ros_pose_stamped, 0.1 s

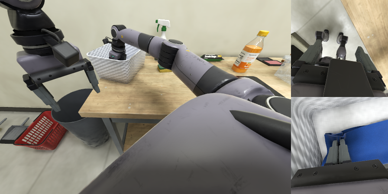R 664 -320 47, 27 12 -96, 45 -89 1, 6. L 399 -60 162, 0 0 -100, 0 -100 0, 94. Camera 119 -57 351, 53 -50 -68, -68 -73 0
right_pose: {position: {x: 0.6638, y: -0.3200, z: 0.0466}, orientation: {x: -0.962, y: -0.230, z: -0.147, w: 0.030}}
right_gripper: {position: 0.0064}
left_pose: {position: {x: 0.3990, y: -0.0605, z: 0.1622}, orientation: {x: 1.000, y: 0.000, z: 0.000, w: 0.000}}
left_gripper: {position: 0.0940}

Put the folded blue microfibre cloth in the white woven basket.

right_pose: {position: {x: 0.6624, y: -0.3172, z: 0.0457}, orientation: {x: -0.962, y: -0.230, z: -0.143, w: 0.027}}
right_gripper: {position: 0.0061}
